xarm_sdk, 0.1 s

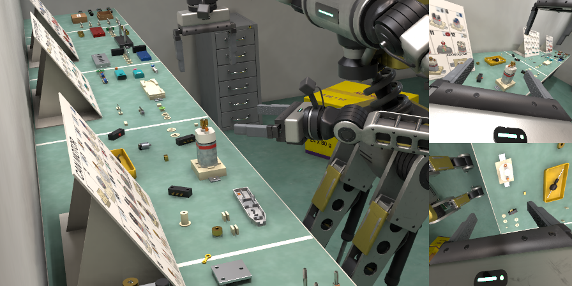R 376 -75 242, 0 0 -100, 100 -2 0, 110. L 345 132 165, 73 -68 -4, -68 -73 0, 110. Base. Camera 761 1381 642, -24 -90 -37, -96 28 -8
right.set_servo_cartesian([375.9, -75.1, 241.6, 180.0, -0.1, 89.1])
right.set_gripper_position(850)
left.set_servo_cartesian([344.9, 132.3, 165.2, 173.6, -87.8, -36.5])
left.set_gripper_position(846)
base.move(0.0, 0.0, 0.0)

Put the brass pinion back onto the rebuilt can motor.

finish()
